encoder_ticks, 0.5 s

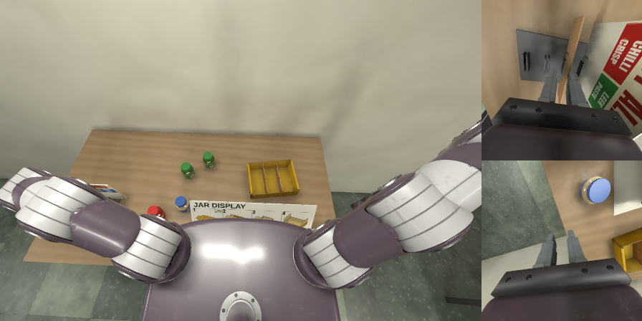R joints 57 29 34 118 -11 0 -37, 207 -411 161, 0 0 -100, 16 99 0, 24. L joints 70 56 44 42 12 36 -170, 256 632 82, 13 -1 -99, 99 -1 13, 22. Torso joints 850. Base. Camera 8 3 909, 51 1 -86, 3 -100 0
2694,2372,2434,3388,1921,2045,1632,24,2839,2689,2552,2523,2187,2456,114,22,850,0,0,2048

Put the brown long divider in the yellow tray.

2694,2372,2434,3388,1922,2045,1632,24,2822,2697,2545,2518,2172,2452,137,22,850,0,0,2048
